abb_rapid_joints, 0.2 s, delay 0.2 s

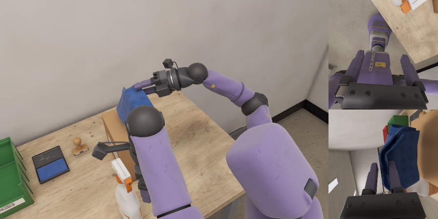R joints -43 99 81 96 -82 47 84, 447 -320 335, 93 26 -26, -21 -20 -96, 20. L joints 144 1 -97 51 -46 115 -123, 328 -15 335, 0 0 -100, 0 -100 0, 68. Torso joints 344. Camera 209 295 844, 19 -72 -67, -97 -23 -3
T_ROB_R: MoveAbsJ [-42.8,98.8,81.3,96.2,-81.6,46.7,84.0], vmax, fine, tool0;
T_ROB_R: g_MoveTo 19.9;
T_ROB_L: MoveAbsJ [144.4,0.7,-96.9,50.7,-46.1,115.0,-123.0], vmax, fine, tool0;
T_ROB_L: g_MoveTo 68.0;
Set_torso [344.5];

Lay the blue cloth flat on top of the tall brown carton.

T_ROB_R: MoveAbsJ [-44.1,96.4,77.2,97.5,-85.0,46.5,83.0], vmax, fine, tool0;
T_ROB_R: g_MoveTo 0.0;
T_ROB_L: MoveAbsJ [144.5,0.7,-96.9,50.7,-46.0,115.0,-122.9], vmax, fine, tool0;
